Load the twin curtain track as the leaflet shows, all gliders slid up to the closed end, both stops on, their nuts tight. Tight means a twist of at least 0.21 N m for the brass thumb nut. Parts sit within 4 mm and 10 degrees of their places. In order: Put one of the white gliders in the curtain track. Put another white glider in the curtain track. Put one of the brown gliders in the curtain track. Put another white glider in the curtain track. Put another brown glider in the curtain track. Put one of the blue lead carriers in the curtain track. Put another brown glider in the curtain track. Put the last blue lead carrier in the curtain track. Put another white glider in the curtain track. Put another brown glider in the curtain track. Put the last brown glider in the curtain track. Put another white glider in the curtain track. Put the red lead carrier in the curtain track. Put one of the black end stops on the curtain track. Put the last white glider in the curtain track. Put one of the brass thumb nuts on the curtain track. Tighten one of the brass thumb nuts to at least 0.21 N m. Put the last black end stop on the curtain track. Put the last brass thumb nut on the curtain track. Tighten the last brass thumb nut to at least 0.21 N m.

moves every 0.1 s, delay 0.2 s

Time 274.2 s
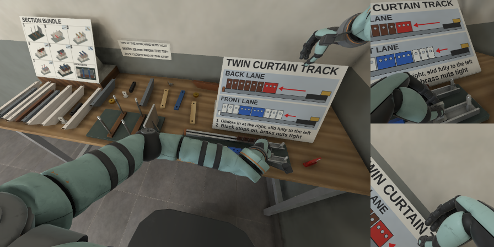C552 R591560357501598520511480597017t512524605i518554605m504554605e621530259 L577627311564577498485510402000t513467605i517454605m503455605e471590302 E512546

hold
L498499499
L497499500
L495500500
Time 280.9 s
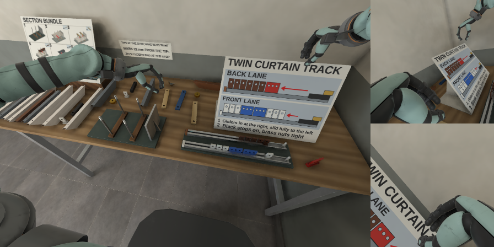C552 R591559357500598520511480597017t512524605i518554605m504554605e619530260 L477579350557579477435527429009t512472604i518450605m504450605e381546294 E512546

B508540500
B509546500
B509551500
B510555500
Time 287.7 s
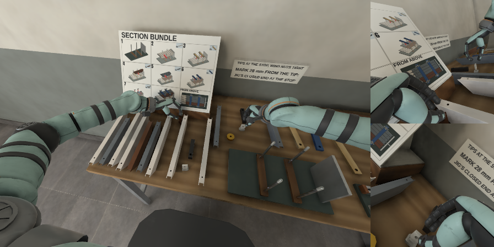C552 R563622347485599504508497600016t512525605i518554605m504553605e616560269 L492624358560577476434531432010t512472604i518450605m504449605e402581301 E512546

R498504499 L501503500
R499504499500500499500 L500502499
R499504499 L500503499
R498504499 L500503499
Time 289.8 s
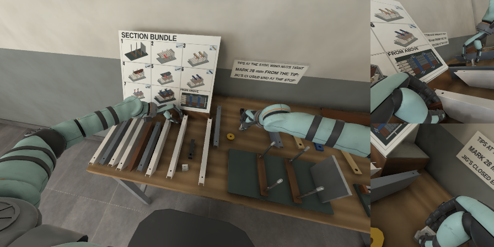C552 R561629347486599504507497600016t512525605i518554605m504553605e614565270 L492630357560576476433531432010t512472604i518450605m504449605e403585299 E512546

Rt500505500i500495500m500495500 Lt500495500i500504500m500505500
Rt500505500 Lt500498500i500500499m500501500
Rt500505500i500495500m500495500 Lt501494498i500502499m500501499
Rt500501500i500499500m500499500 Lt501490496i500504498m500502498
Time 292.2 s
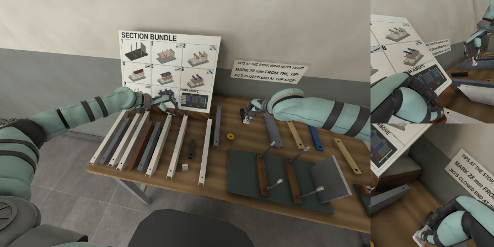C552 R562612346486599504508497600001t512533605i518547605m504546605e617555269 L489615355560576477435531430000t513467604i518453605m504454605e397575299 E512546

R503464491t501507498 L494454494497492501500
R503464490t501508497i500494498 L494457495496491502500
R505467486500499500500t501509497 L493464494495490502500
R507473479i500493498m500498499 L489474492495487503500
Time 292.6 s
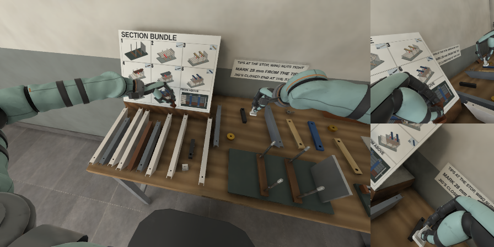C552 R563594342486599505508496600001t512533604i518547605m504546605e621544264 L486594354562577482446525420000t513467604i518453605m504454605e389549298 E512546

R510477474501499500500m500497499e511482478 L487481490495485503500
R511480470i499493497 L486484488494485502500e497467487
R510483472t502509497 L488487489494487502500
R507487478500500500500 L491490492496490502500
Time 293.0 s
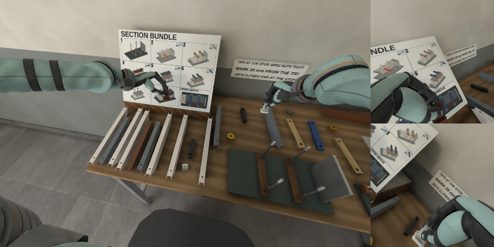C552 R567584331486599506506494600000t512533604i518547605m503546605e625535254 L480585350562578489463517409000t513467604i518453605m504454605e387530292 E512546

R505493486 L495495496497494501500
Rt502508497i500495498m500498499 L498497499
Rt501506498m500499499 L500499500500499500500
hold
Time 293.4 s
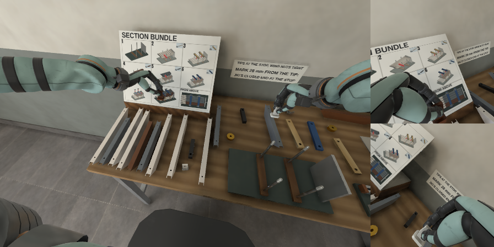C552 R569581326486599507506494600000t512533604i518547605m503546605e628533249 L477583349562578492472512405000t513466604i518453605m504454605e385529290 E512546

hold
hold
L500498498
Lt499492497m500503499
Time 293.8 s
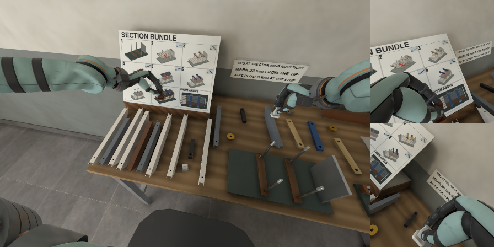C552 R569581326486599506506494600001t512533604i518547605m503546605e628533248 L477583349562578493473512405000t513466604i518453605m504454605e385529290 E512546

L500499498
hold
hold
hold
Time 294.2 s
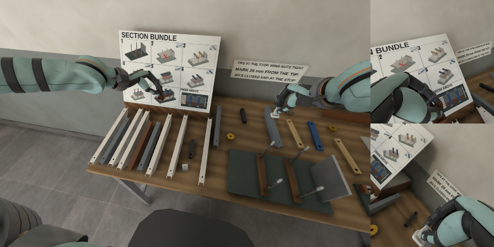C552 R569581326486599506506494600001t512533604i518547605m503546605e628533248 L477583349562578493473512405000t512466604i518453605m503454605e385529290 E512546

B500499500
B499494500
L501498499 B497487500
R503499497501500500500 B496480500
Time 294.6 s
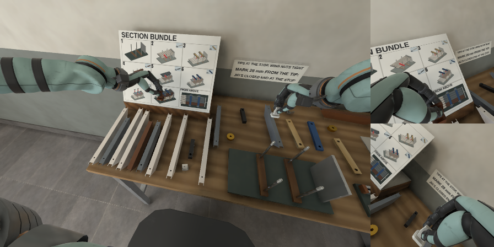C552 R569581326486599506506495600001t512533604i518547605m503546605e629533248 L478583349562578492473512405000t512466604i518454605m503454605e386529289 E512546

B495473500
B493467499
R502499499 B492461499
B491455500
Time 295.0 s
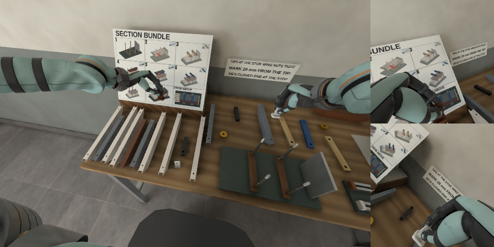C552 R570581325486599507506494600001t512533604i518547605m503546605e629533247 L478583349562578492473512405000t512466604i518454605m503454605e386529289 E512546

Lt501492497 B490450500
B490446499
B489442499
B487437499
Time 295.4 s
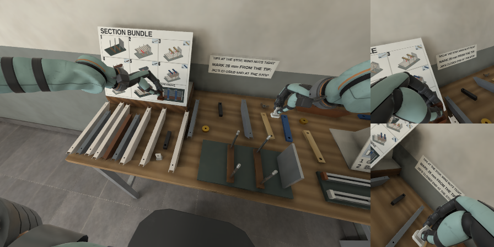C552 R569581325486599507506494600001t512533604i518547605m503546605e626533249 L478583349562578492473512405000t512466604i518454605m503454605e383529291 E512546

B487434499
B487433499
B486431500
B486430500
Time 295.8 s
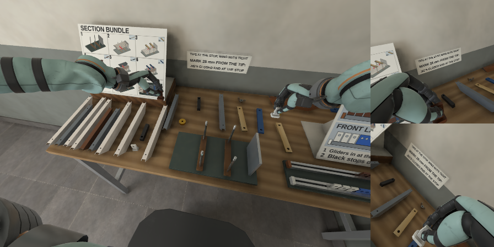C552 R569581326486599507506494600001t512533604i518547605m503546605e628533248 L477583349562578493473513405000t512467604i518454605m503454605e385529290 E512546

B487430499
B487430499
B486431499
B486434499
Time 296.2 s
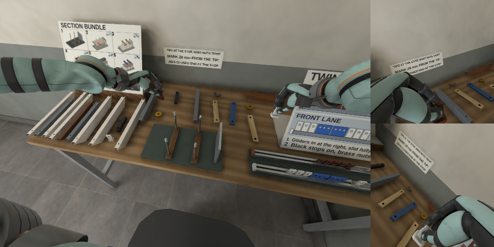C552 R569581326486599507506494600001t512533604i518547605m503546605e628533248 L477583349562578493473512405000t512467604i518454605m503454605e385529290 E512546

B487436499
B488439499
B489443500
B490448500
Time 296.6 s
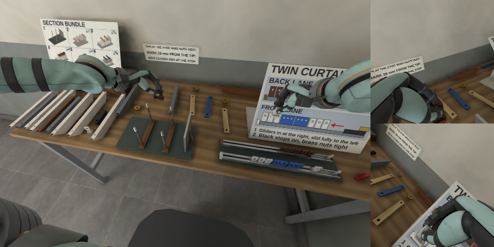C552 R569581326486599507506494600001t512533604i518547605m503546605e624533250 L477583349562578493473513405000t512467604i518454605m503454605e381529291 E512546

B491452499
B492457499
B493464500
B494470500
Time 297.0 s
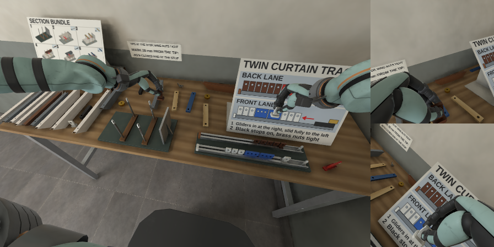C552 R569581326486599507506494600001t512533604i518547605m503546605e627533248 L477583349562578493473512405000t512467604i518454605m503454605e384529290 E512546

B495476500
B496483500
B498490500
hold
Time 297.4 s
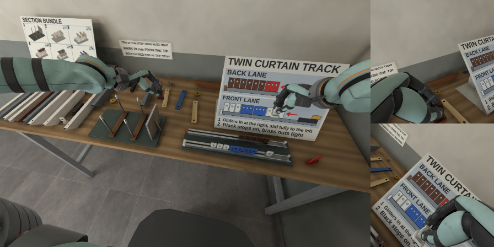C552 R569581326486599507506494600001t512533604i518547605m503546605e627533249 L477583349562578493473512405000t512467604i518454605m503454605e384529290 E512546

Rt502506498i499495498m500498499
hold
hold
Lt502492498m500504498
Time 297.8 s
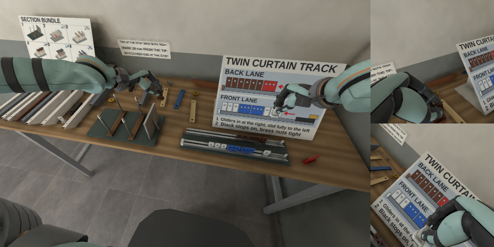C552 R569581326486599507506494600001t512533604i518547605m503546605e628533248 L477583349562578492473512405000t512467604i518454605m503454605e385529290 E512546

hold
hold
hold
hold
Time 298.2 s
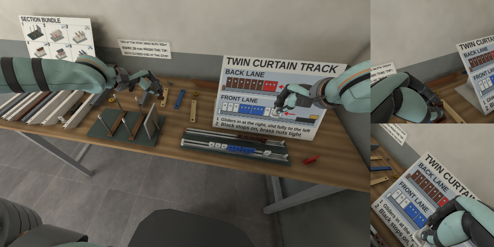C552 R569581326486599507506494600001t513533604i518547605m503546605e628533248 L477583349562578493473512405000t513467604i518453605m503455605e385529290 E512546

R504507495499500500500
R509517490497501500500
R514528485495502500500
R518536483494502499500
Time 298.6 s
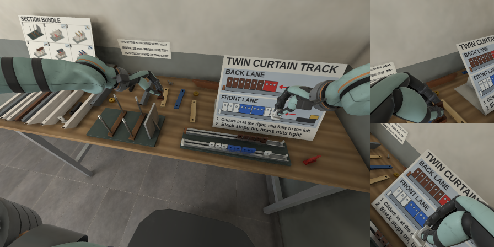C552 R571584324486599506507495600001t513533604i518547605m503546605e628534247 L477583349562578492473512405000t513467605i518453605m503455605e385529290 E512546

R521539481494501499500
R520539481493501500500
R517535484494502500500
R512530487496502499500
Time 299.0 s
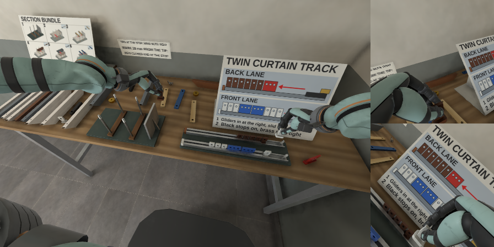C552 R578600317487599497509504600001t513533604i518547605m503546605e631538242 L477583349562578493473512405000t513467605i518453605m503455605e385529290 E512546

R506525492
R502521497499500500500
R500519499
R500517499
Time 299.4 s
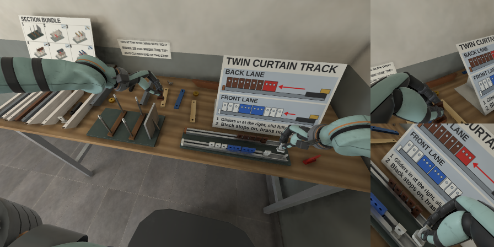C552 R583615313487599492511510599001t513533604i518547605m503546605e632544240 L477583349562578493473512405000t513467605i518453605m503455605e385529290 E512546

R500514499 Lt500492497i499506497
R500509499
hold
R499500499
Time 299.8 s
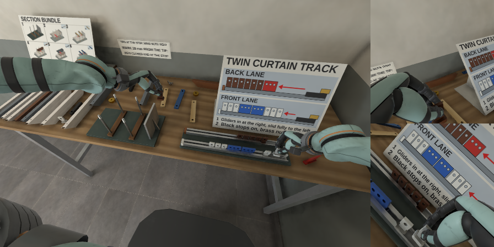C552 R583621312487599492511510599001t513533604i518547605m503546605e632547241 L477583349562578493473512405000t512467604i517454605m503455605e385529290 E512546

hold
hold
hold
R500500498501498500500t500506498
R500501498501496500500
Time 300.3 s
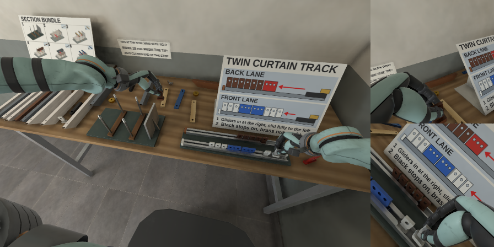C552 R583622312487599492511510599001t513533604i518547605m503546605e632548241 L477583349562578493473512405000t512467604i517454604m503455605e385529290 E512546

R500501499499496501500
R500501500497498501500
R500502500497500501500
R500502500
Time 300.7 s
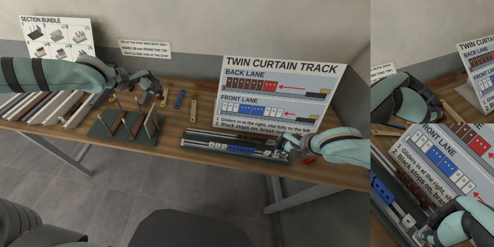C552 R583623312487599490506510599000t512533604i518547605m503546605e632548241 L477583349562578493473512405000t512467604i517454604m503455605e385529290 E512546

hold
R500499500
R500499501
R500499501501500499500
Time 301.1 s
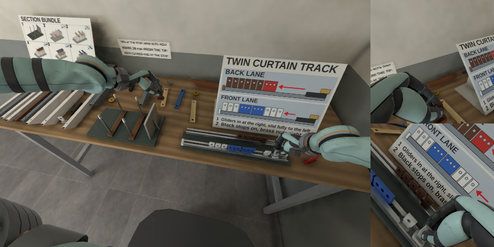C552 R583624313486598488506513599000t512533604i518547605m503546605e631549242 L477583349562578493473512405000t512467604i517454604m503455605e385529290 E512546

R500500499503500499500
R500501498506500499500
R500501496508500499500
R499501495509500498500t501507498e502503494
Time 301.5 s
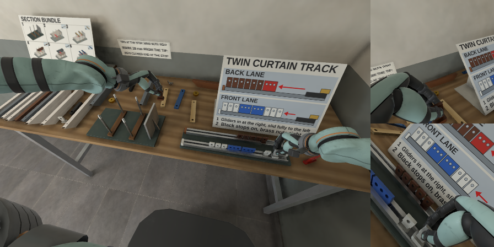C552 R583624313487599493506508599000t512533604i518547605m503546605e632550241 L477583349562578493473512405000t512467604i517454604m503455605e385529290 E512546

R499501495509500498500i500494498
R499501495508500499500
R499500496505500499500t501508498
Ri499494498
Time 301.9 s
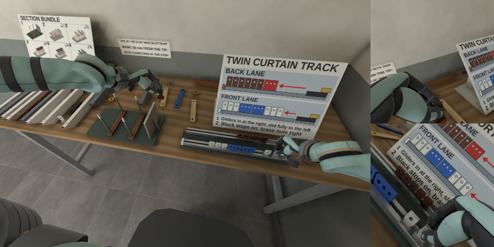C552 R583625311490599506506495600000t512533604i518546605m503546605e633551237 L477582349562578493473512405000t512467604i517454604m503455605e385529289 E512546

Rt501509497m500498499
Ri499493498
Lt499492497i501505498
hold
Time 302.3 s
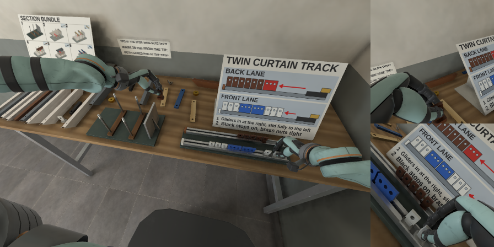C552 R583625311490599507506493600000t512534604i517546605m503546605e633551237 L477582349562578493473512405000t512467604i517454604m503455605e385529290 E512546

hold
hold
R498499500
R496499500
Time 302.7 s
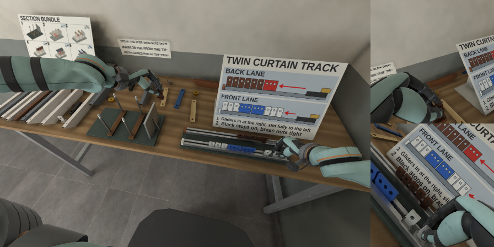C552 R583625311490599507506493600000t512534604i517546605m503546604e633551237 L477582349562578493473512405000t511467604i518454604m503455605e385529290 E512546

R495499500
R494499500
R494499500
R494499500
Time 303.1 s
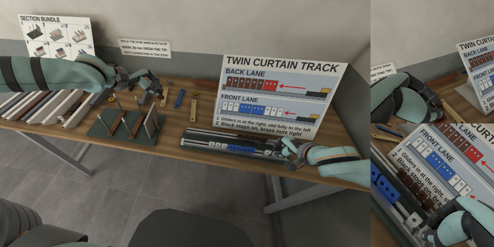C552 R581625311490599507506493600000t512534604i517546605m503546604e632552238 L477582349562578493473512405000t511467604i518454604m503455605e385529290 E512546

R494499500
R495499500 Lt501491497i499505499
R495499501
R494499501
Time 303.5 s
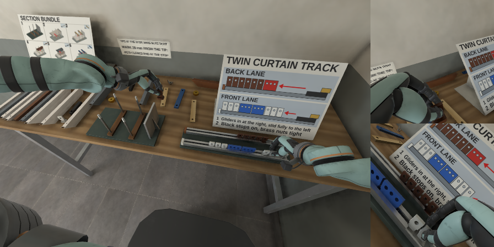C552 R578625312490599507506493600000t512534604i517546605m503546604e632553240 L477582349562578493473512405000t512467604i518454604m503455605e385529290 E512546

R494500500
R494500500
R494499500
R494499500
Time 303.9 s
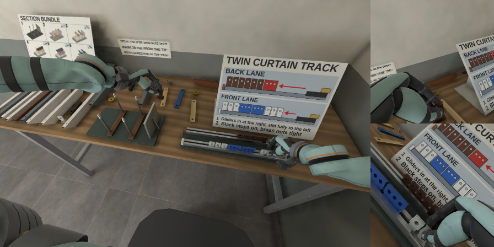C552 R576625312490599507506493600000t512534604i517546605m503546604e632554241 L477582349562578493473512405000t512467604i517454605m503455605e385529290 E512546

R496499500
hold
hold
Rt501507498i500494498m501498500
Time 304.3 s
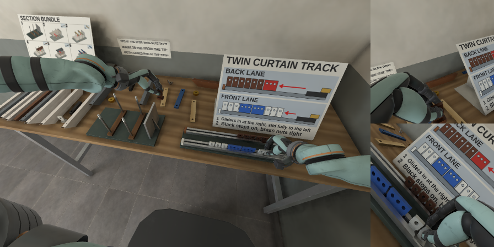C552 R574625313490599507506494600000t512534604i517546605m503546604e631555243 L477582349562578493473512405000t512467604i517454605m503455605e385529289 E512546

Rt500503499i500497499m500499500
Rt500499500i500501500m500500499
Rt500499500m499501500
Rt500499500i500502500m500502500
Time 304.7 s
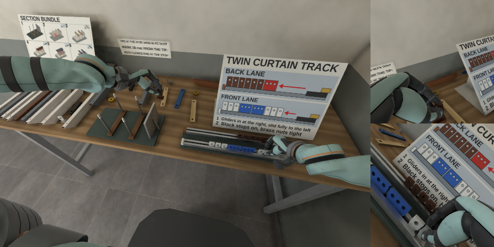C552 R574625313490599507506493600000t512533604i518546605m503546605e631555243 L477582349562578493473512405000t512467604i517454605m503455605e385529290 E512546

Rt500498500i500503500m500503500
Rt500495500i500505500m500505500
Rt501492500i500506500m500506500
Rt501494500
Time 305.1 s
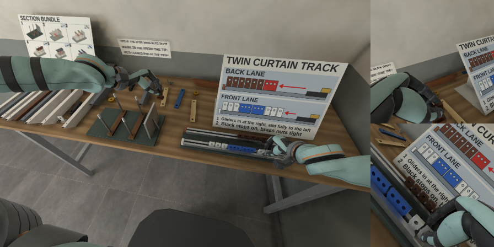C552 R574625313490599507506493600005t512531605i517549605m503548605e631555243 L477582349562578493473512405000t512467604i517454605m503455605e385529289 E512546

hold
hold
R500497499 L508501497
R500495499 L518503495499500500500
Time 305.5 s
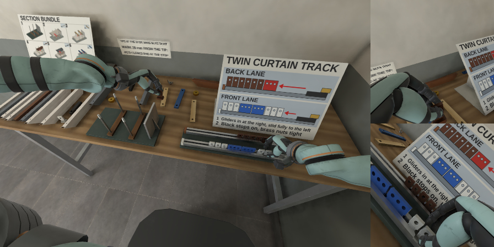C552 R574625313490599507506493600017t512525605i517554605m503554605e631555243 L477582349562578493473512405000t512467604i517454605m503455605e385529289 E512546

R500493499 L531505493499499500500
R500490499 L542509491498499501500
R500489500 L547510490498499501500
R500489500 L548509490498499500500
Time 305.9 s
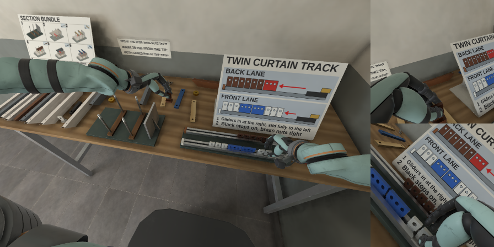C552 R574622313490599507506493600017t512524605i517554605m503554605e631554242 L490585346561579491473510404000t512467604i517454605m503455605e391534298 E512546

R501489499 L547509490498499500500e535516529
R502490498 L546510489498499500500
R506490497500499500500 L546510489499499500500
R511490497500498500500 L547510489498499501500
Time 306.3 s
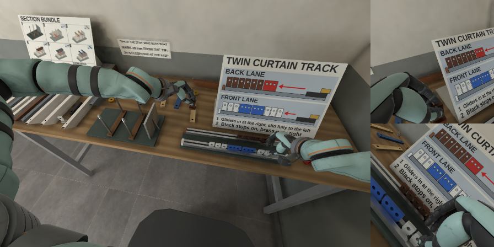C552 R575619313490599507506493600017t512524605i517554605m503554605e631552242 L509590343561579489474507404000t512467604i517454605m503455605e402540308 E512546

R517490498500497500500 L547509489498499501500e547511519
R521491497499496500500 L547509489498499500500
R522491496499496500500 L546509490498499500500
R522490496499496500500 L545509490
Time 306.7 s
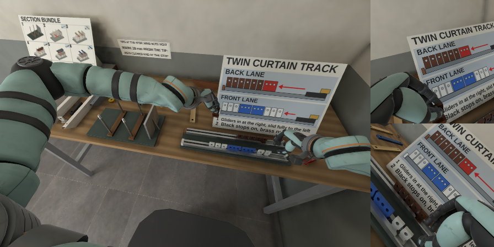C552 R582615312490599506502494600017t512524605i517554605m503554605e633545235 L532595337560579487476502403000t512467604i517454605m503455605e426548319 E512546

R520492496499496500500 L545510489499499501500e548510503
R519495497500496500500 L545510490498499501500
R519499497500496499500 L545510490498499500500
R517503497500496499500 L545510490498499500500e548510493
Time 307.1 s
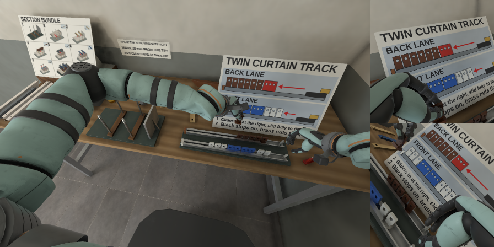C552 R591613311489599505495495600017t512524605i517554605m503554605e633540229 L553601333559579485477499403000t512467604i517454605m503455605e447553321 E512546

R516504498500496500500 L546509490498499500500
R516505498500497500500 L545509490499499500500
R516504497500497500500 L541510491499499500500t502492497i500506497e544508484
R515504497500496500500 L535511493499499500500
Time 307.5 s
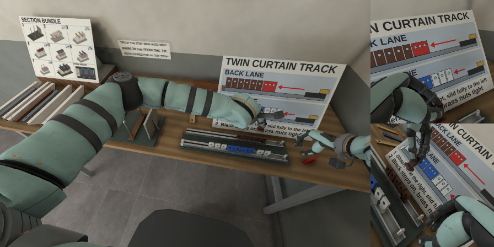C552 R599615310490599504490495599017t512524605i517554605m503554605e633538226 L573606329559579483478496403000t512467604i517454605m503455605e468558316 E512546

R514504498500496500500 L523512495499499500500
R515505497500497500500 L510514498
R515505497500497499500 L503516500
R515504497500496499500 L501516501
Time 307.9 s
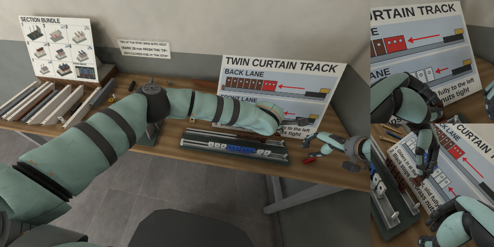C552 R605617309489599503485495599017t512524605i517554605m503554605e632537225 L584611326559579482479493402000t512467604i518454604m503455605e478560311 E512546

R515504497500496500500 L501516500
R515505498500496500500 L501516500
R512504499 L501513499e506506494
R509502498500498499500 L500509499
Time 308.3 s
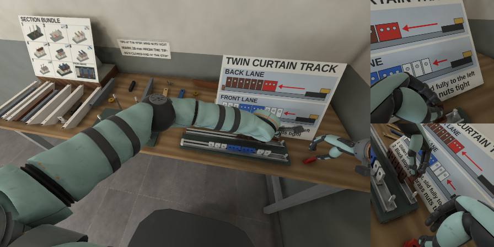C552 R614620308489599502479495598017t512524605i517554605m503554605e633538224 L586620327559579482479494402000t512467604i518454604m503455605e482566308 E512546

R504500498 L499504500
R500499499
hold
hold
